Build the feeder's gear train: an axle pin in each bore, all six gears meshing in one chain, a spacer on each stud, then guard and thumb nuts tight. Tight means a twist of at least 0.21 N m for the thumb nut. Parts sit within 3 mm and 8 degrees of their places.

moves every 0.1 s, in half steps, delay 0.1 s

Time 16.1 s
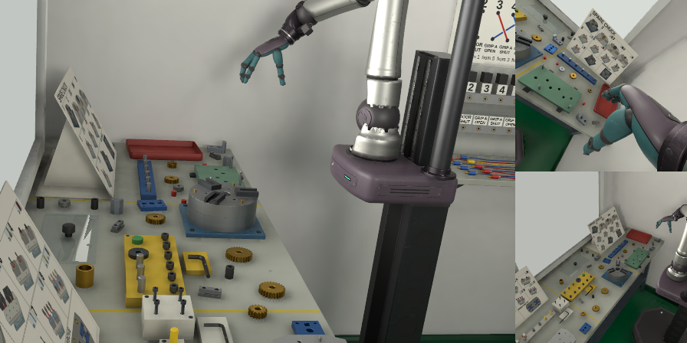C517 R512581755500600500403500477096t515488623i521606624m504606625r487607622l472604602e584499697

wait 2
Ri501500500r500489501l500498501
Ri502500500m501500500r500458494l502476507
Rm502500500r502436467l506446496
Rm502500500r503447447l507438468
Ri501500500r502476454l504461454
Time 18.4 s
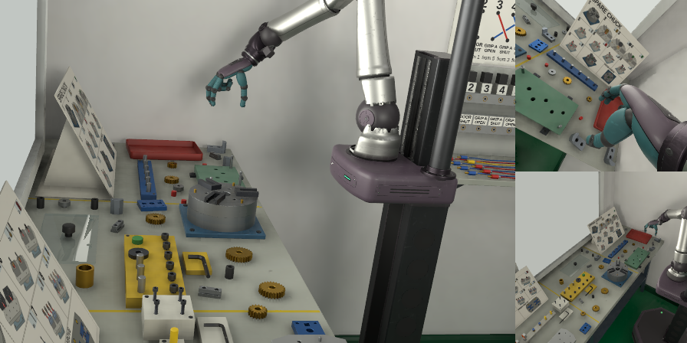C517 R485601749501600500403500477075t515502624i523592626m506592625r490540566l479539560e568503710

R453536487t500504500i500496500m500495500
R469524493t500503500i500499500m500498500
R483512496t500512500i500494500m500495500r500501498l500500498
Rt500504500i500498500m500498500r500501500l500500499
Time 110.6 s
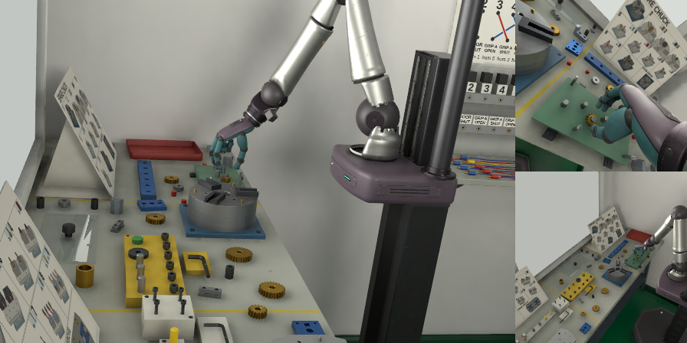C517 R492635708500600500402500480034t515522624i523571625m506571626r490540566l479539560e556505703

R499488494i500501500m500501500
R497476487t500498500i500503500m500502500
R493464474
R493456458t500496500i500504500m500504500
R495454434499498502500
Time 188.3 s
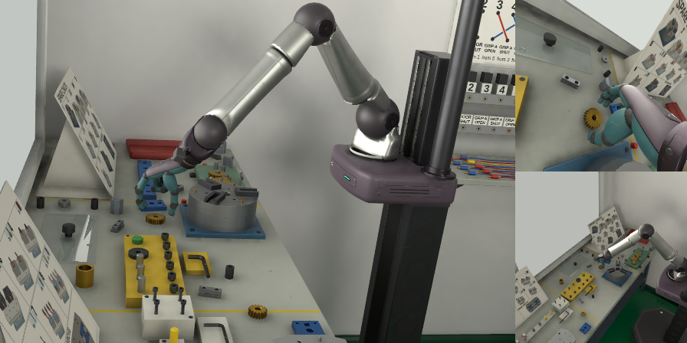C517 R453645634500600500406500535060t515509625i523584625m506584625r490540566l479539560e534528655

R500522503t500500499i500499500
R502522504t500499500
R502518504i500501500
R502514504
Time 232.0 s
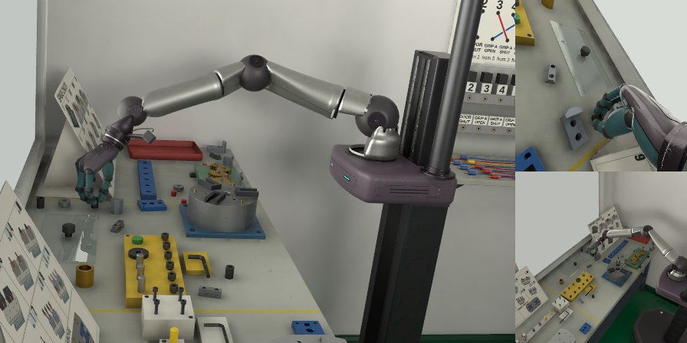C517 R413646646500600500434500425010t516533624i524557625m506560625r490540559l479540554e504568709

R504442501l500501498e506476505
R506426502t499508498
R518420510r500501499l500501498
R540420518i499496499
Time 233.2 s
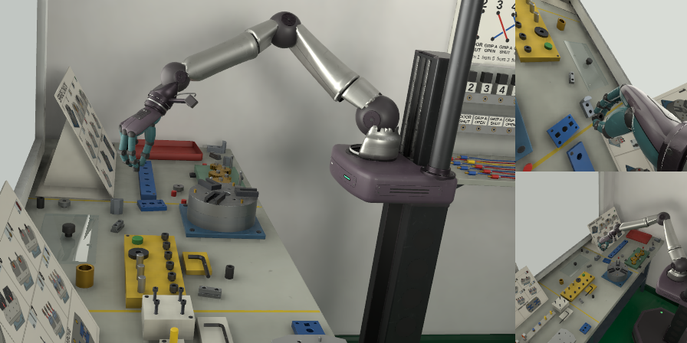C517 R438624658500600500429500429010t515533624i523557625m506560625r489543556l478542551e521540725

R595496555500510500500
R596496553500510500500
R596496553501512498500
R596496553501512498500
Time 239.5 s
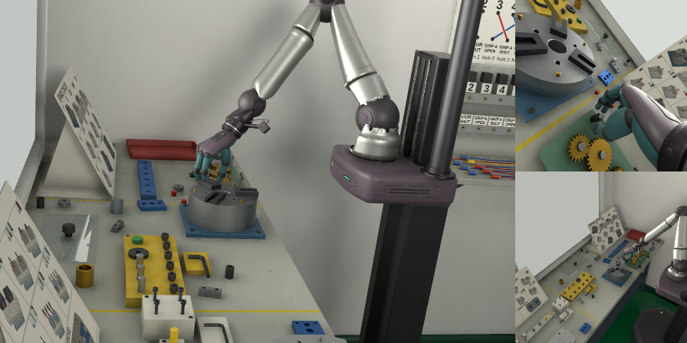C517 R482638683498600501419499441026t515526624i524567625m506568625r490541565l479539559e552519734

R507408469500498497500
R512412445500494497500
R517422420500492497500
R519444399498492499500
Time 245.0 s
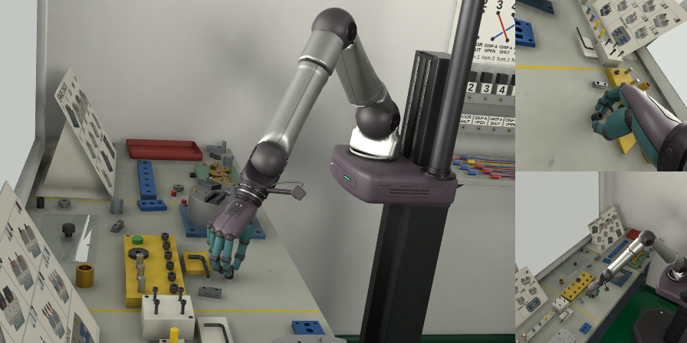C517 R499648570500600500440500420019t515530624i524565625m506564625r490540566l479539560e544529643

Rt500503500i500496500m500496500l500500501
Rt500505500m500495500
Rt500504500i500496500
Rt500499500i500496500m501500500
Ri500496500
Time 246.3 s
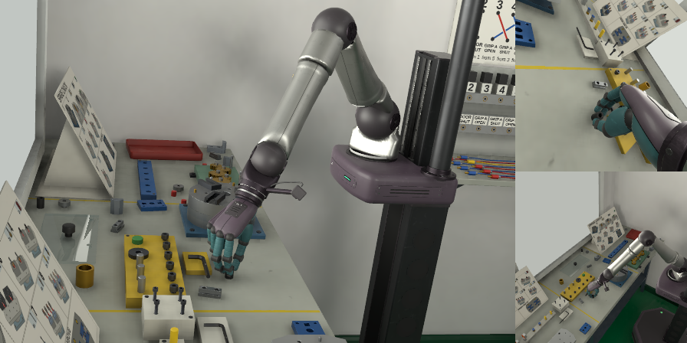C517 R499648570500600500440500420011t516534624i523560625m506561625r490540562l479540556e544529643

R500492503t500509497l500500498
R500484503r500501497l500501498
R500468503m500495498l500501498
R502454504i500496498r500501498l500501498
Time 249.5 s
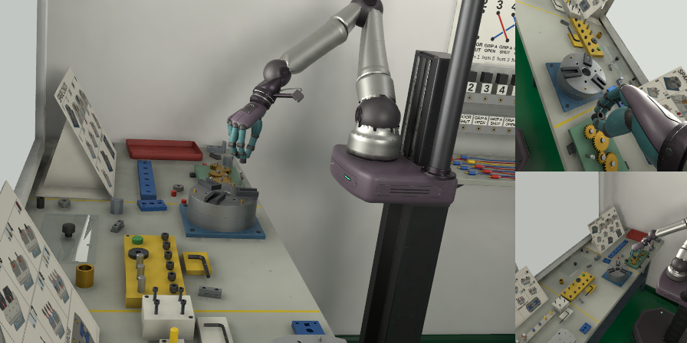C517 R502620685500600499433499426010t515535624i523560625m506560625r490543555l478542551e580523752

R501534587
R501534568
R502534548
R501532527
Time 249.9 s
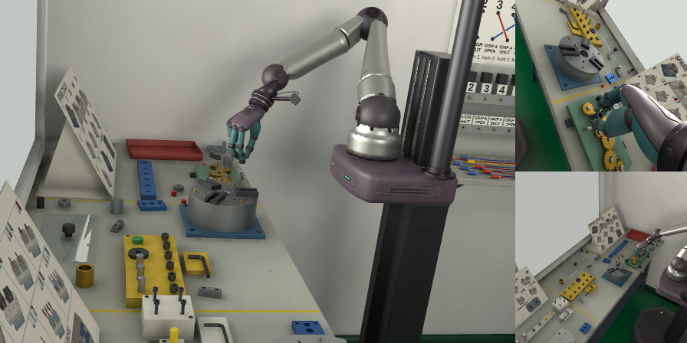C517 R502626701500600499433499426010t515535624i523560625m506560625r490543555l478542551e587534762

R500524513
hold
R502506501
hold
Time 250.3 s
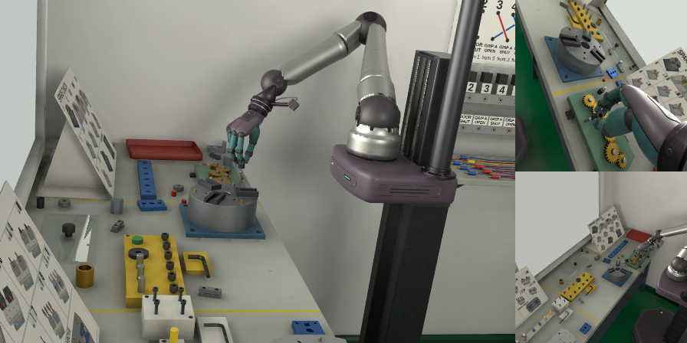C517 R502630704500600500432500426010t515535624i523560625m506560625r490543555l478542551e586535763

R501500498
hold
Rt499510497m500493497
R501502498
R501506498500500503500
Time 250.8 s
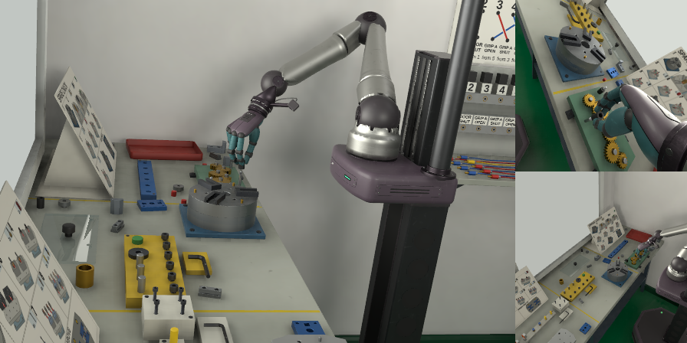C517 R502630704500600500432500426010t515535624i523560625m506560625r490543555l478542551e586535763

R501508498
R501510498499500504500
R501510498
R501510498500500503500
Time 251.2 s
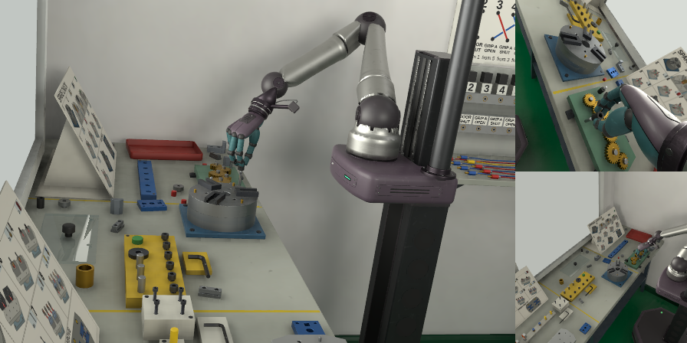C517 R502631704498600500432499426010t514535624i523560625m506560625r490543555l478542551e586536764

R501510498
R501512498
R501512498
R501510498
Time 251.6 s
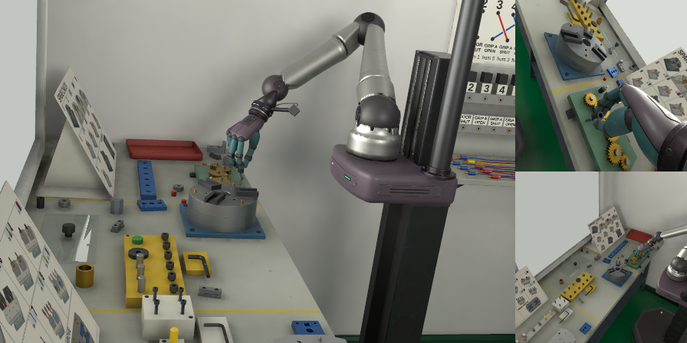C517 R502633704497600500432498426010t514535624i523560625m506560625r490543555l478542551e585536764

R500506500
hold
hold
hold
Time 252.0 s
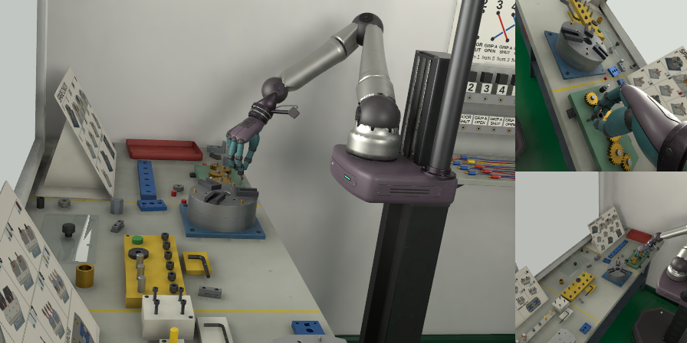C517 R502634704497600500432498426010t514535624i523560625m506560625r490543555l478542551e584536764

hold
R501500498
R500500497
hold
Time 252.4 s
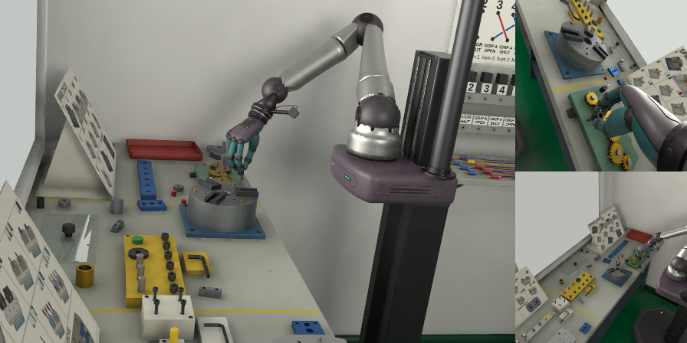C517 R502634704497600500432498426010t514535624i523560625m506560625r490543555l478542551e584536764

hold
Rt501510497i499496499
hold
hold
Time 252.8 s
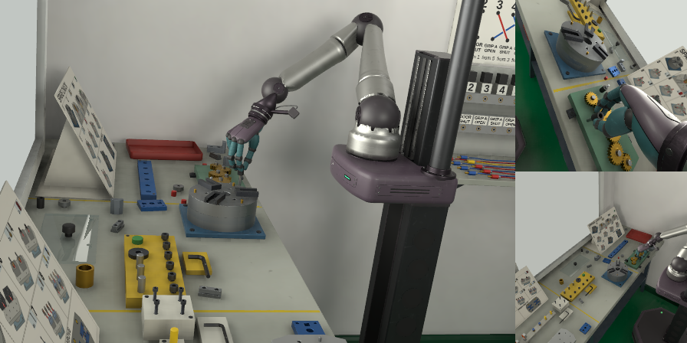C517 R502634704497600500432498426010t515534624i523559625m506560625r490543555l478542551e584536764

R501504498
R501510498
R501516498
R501520498
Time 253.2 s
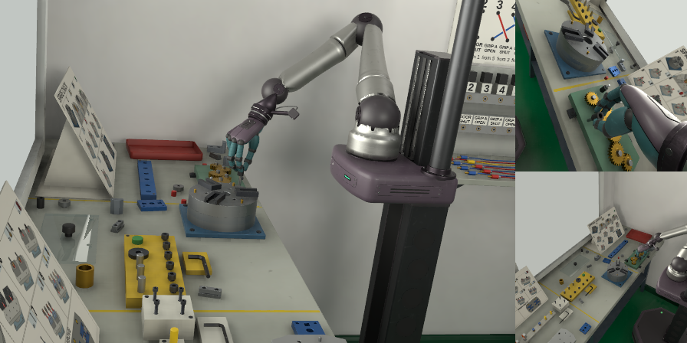C517 R502635704497600500432498426010t515534624i523559625m506560625r490543555l478542551e583536764

R501522498
R501524498
R501524498
R500524497
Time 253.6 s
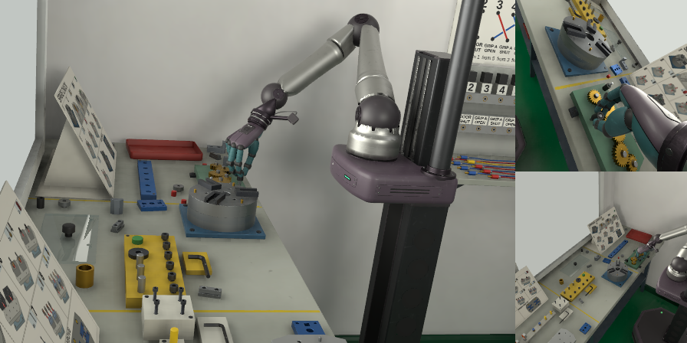C517 R502639704498600500432498426010t515534624i523559625m506560625r490543555l478542551e581537764

R500520497
R500516497
hold
hold
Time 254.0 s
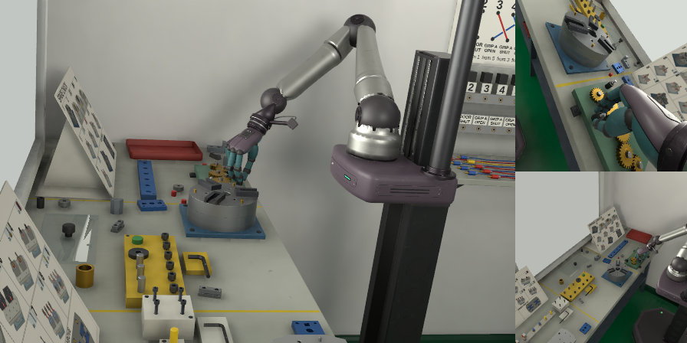C517 R502642704497600500432498426010t515534624i523559625m506559625r490543555l478542551e579538765

R501502498
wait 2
Rt500505499i500498500m500497499
Rt500499500i500499500m500499500
Rt500498500i500502500m500502500
Rt500496500i500505500m500504500
Rt500495500i500507500m500506500r500499502l500499501
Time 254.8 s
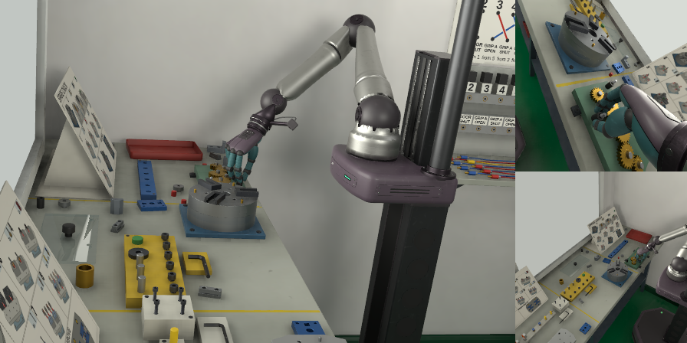C517 R502642704497600500432498426013t515532625i523560625m506561625r490543555l478542551e578538765

R500500500t500495500m500506500r500496504l501497503
Rt500497500m500503500r500499505l500499504
Rt500499500r500499503l500499503
Rr500500506l501499506
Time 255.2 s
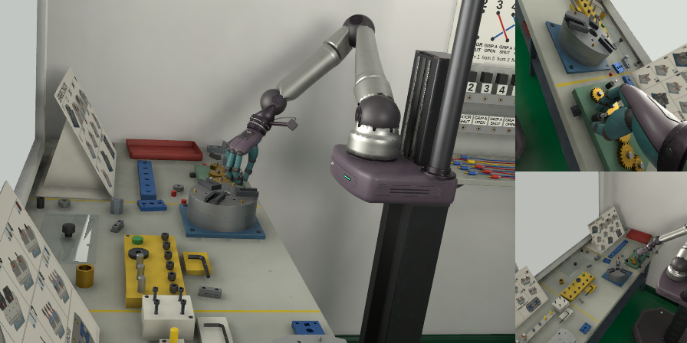C517 R502643704497600500432498426024t515527625i523566625m506566625r490540559l478540553e578538765

hold
R501494498m501500500
R501486498r500500502
R501474498
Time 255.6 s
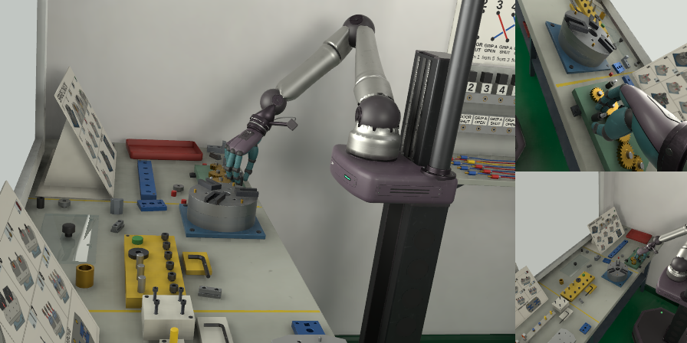C517 R502642704497600500432498426024t515527625i523566625m506566625r490540565l479539559e579538765

R501462498e528496500
R500448500500502500500e535490495
R498436499500504500500
R494426492500512500500i500501500m499501500
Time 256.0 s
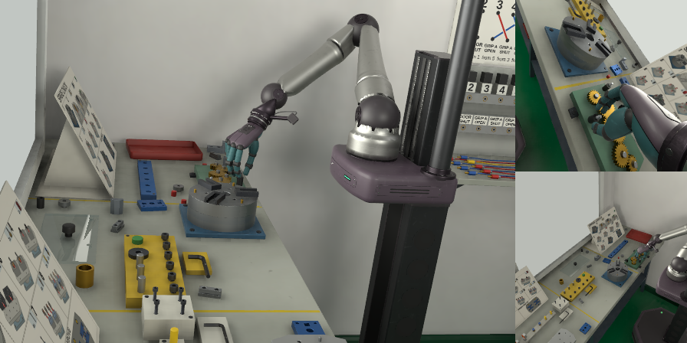C517 R502636704497600500432498427024t515527625i523566625m507566625r490540566l479539559e584536764

R488424483500522497500
R485430477500530497500
R484438476500530497500
R487450479500526497500
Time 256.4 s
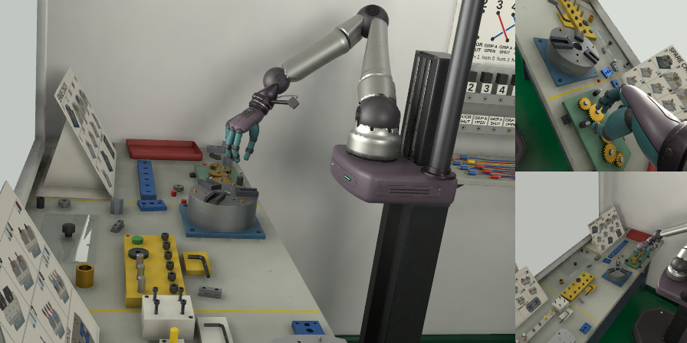C517 R500625702498600500425499433025t515527625i523567625m506567625r490540566l479539559e586528758

R490460484500522497500
R493472489498516499500
hold
hold
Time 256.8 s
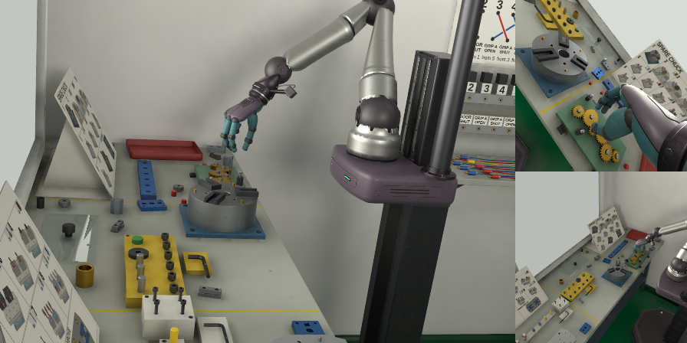C517 R498618699500600500417500444025t515527625i523567625m506567625r490540566l479539559e587519748

hold
hold
B501500500
B510500500
B525500500
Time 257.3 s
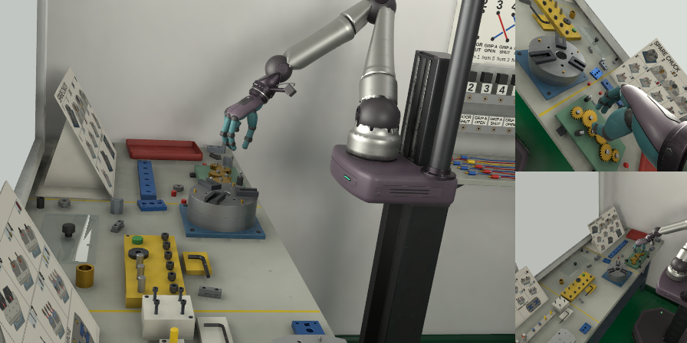C517 R498618699500600500416500445025t515527625i523567625m506567625r490540566l479539559e587518747

R494502498 B539500500
R490504497501500498500 B546500500
B543500500
B531500500
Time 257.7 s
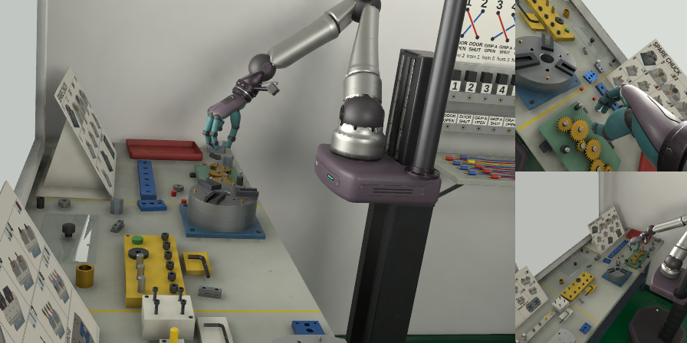C517 R481618695500600500416500445025t515527625i523567625m506567625r490540566l479539559e568518743

hold
hold
hold
hold
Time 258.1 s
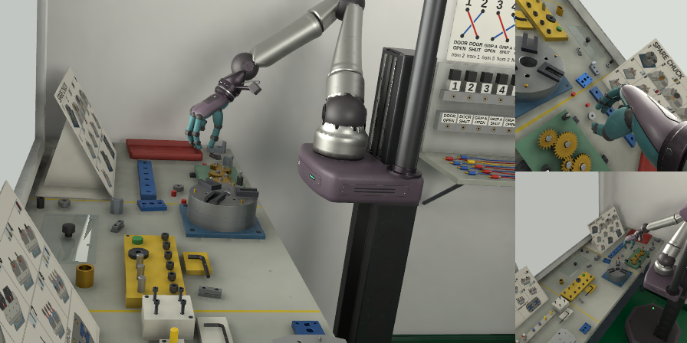C517 R476618693500600500416500445025t515527625i523567625m506567625r490540566l479539559e565518742

hold
R498500499
hold
hold
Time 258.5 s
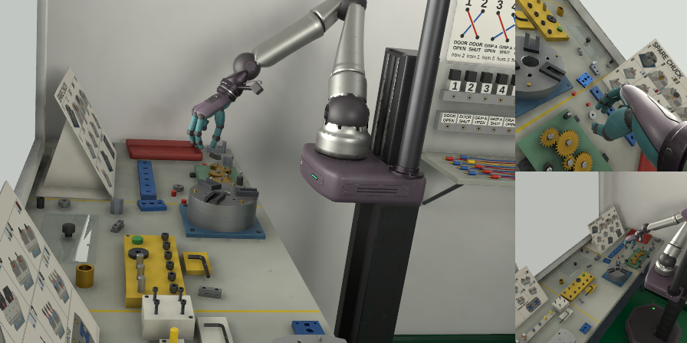C517 R476618693500600500416500445025t515527625i523567625m506567625r490540566l479539559e565518742

R496498492500504500500
R490498484500508500500
R479498472500512500500
R472498461500518500500
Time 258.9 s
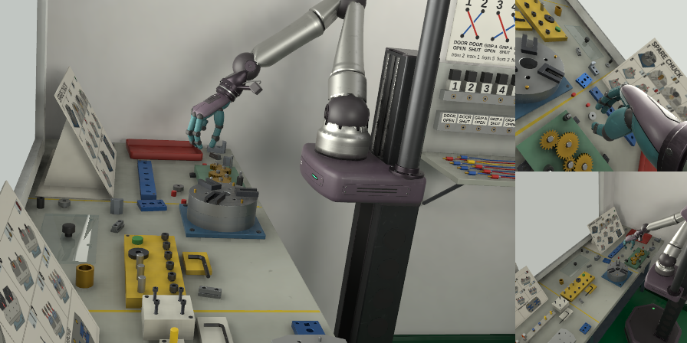C517 R475618692500600500415500448025t515527625i523567625m506567625r490540566l479539559e564517740

R464496449500524500500
R458496442500528500500
R456494437502530501500
R454494439502530501500e450458373
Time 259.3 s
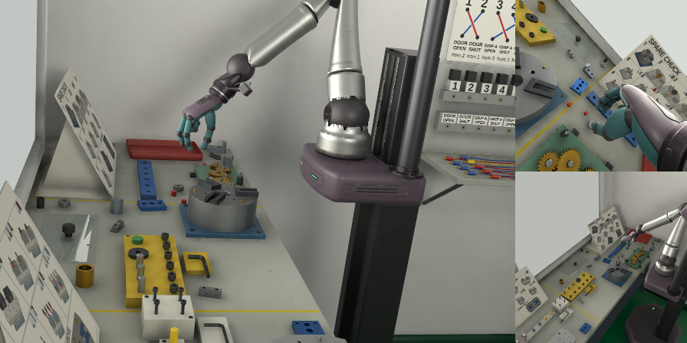C517 R468617683501600500408501461025t515527625i523567625m506567625r490540566l479539559e553507722

R456492440500530503500t500499500i500501500e457468379
R458492444500528503500e464478393
R461492444499528502500e468484401
R462492445499528502500e472492412
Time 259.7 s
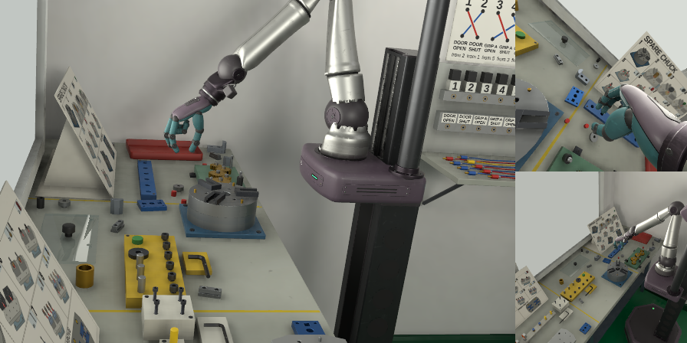C517 R461617674501600500403501476026t515526625i523568625m506567625r490540566l479539559e546503704

R461492444499528502500e472496417
R461492444500528503500
R458494444499530502500
R455496445496532502500
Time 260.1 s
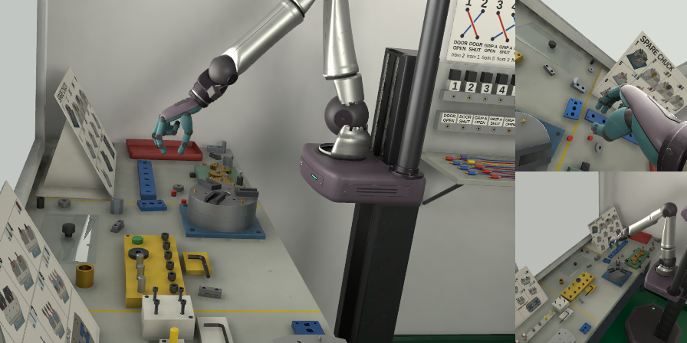C517 R455616666500600500401500490026t515526625i523568625m506567625r490540566l479539559e542503694

R451498449493536505500
R452502455491538505500
R452504458489538507500
R453504459488538505500
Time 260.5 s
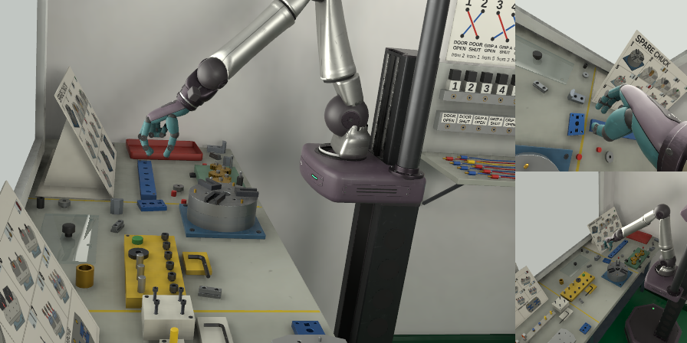C517 R447616657498600496400499510026t515526625i523568625m506567625r490540566l479539559e536504685

R454506462488538505500
R454506462488538505500
R454506462488538505500
R454506462488538505500
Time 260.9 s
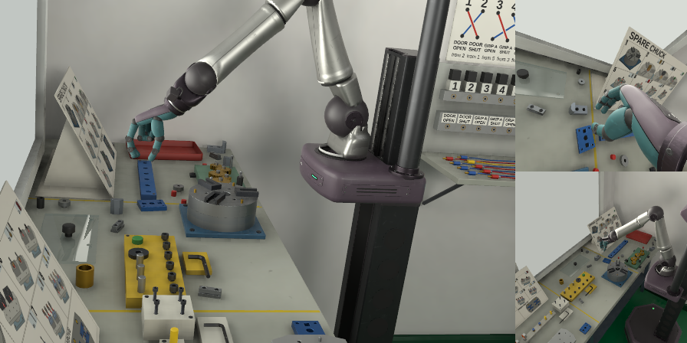C517 R439617651494599490405497531026t515526625i523568625m506567625r490540566l479539559e530507678

R455506463486538507500
R454506462486538507500
R454504462486538507500
R455504460488538505500
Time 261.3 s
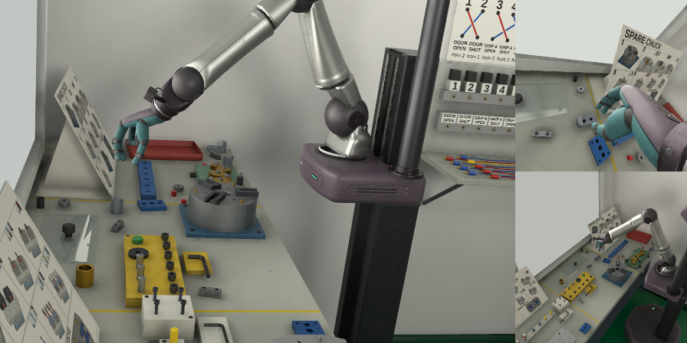C517 R430619643487598484415498553026t515526625i523568625m506567625r490540566l479539559e523513670

R452506463488538505500e457536467
R451508468488538505500
R445512475489538507500
R439516486491538508500
